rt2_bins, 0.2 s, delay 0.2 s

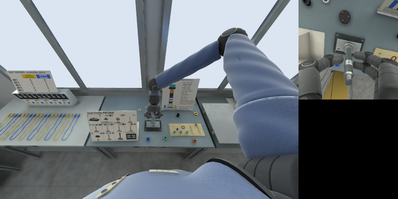R 600 -126 169, 0 0 -100, -1 -100 0, 24, tips 0 -24 158, 15 22 160, -15 23 160. Base. Head -9 48. Camera 136 -18 942, 66 -10 -75, -16 -99 0

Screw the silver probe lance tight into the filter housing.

0 127 128 128 128 128 202 223 128 131 128 128 125 128 128 126 128 128 128 128 128 128
